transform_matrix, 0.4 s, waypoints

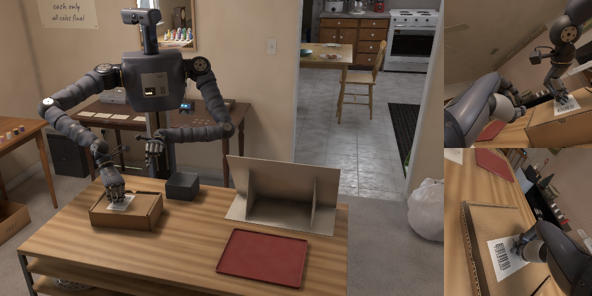R 614 -191 85, 9 4 -99, 91 39 10, 0, tips 15 61 117, 21 43 123, 5 46 122, -13 51 121, -27 53 110. L 495 -72 174, 79 -26 -56, -57 6 -82, 7, tips 15 -31 125, 15 -62 125, 6 -43 74, -10 -41 66, -21 -39 59. Base. Camera 2014 -47 945, -89 17 -43, 20 98 -3
right matrix: -0.394 0.914 0.094 0.614 0.919 0.392 0.036 -0.191 -0.004 0.101 -0.995 0.085; gripper: 0.000; thumb: 0.015 0.061 0.117; index: 0.021 0.043 0.123; middle: 0.005 0.046 0.122; ring: -0.013 0.051 0.121; little: -0.027 0.053 0.110
left matrix: -0.250 -0.566 0.786 0.495 -0.963 0.057 -0.265 -0.072 0.105 -0.822 -0.559 0.174; gripper: 0.007; thumb: 0.015 -0.031 0.125; index: 0.015 -0.062 0.125; middle: 0.006 -0.043 0.074; ring: -0.010 -0.041 0.066; little: -0.021 -0.039 0.059
base: 0.000 0.000 0.000

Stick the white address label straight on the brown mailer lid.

right matrix: -0.395 0.915 0.082 0.610 0.919 0.393 0.032 -0.193 -0.003 0.087 -0.996 0.094; thumb: 0.019 0.074 0.109; index: 0.019 0.034 0.118; middle: 0.005 0.042 0.121; ring: -0.013 0.051 0.122; little: -0.028 0.053 0.110
left matrix: -0.254 -0.566 0.785 0.497 -0.962 0.062 -0.266 -0.072 0.102 -0.822 -0.560 0.173; thumb: 0.014 -0.030 0.124; index: 0.015 -0.063 0.126; little: -0.022 -0.039 0.059
base: 0.000 0.000 0.001
